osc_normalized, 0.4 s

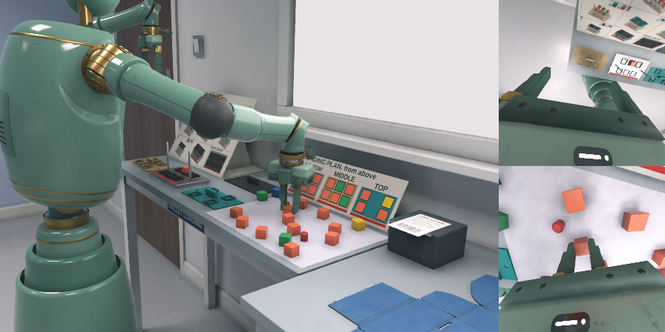R 472 -454 23, 0 1 -100, 43 -90 -1, 24. L 424 324 358, 0 0 -100, 0 -100 0, 110. Base. Camera -283 -1366 441, 55 80 -25, 83 -56 0

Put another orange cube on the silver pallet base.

[0.033, 0.104, 0.270, 0.000, 0.000, 0.000, 0.71, 0.000, 0.000, 0.000, 0.000, 0.000, 0.000, -1.00, 0.000, 0.000, 0.000]
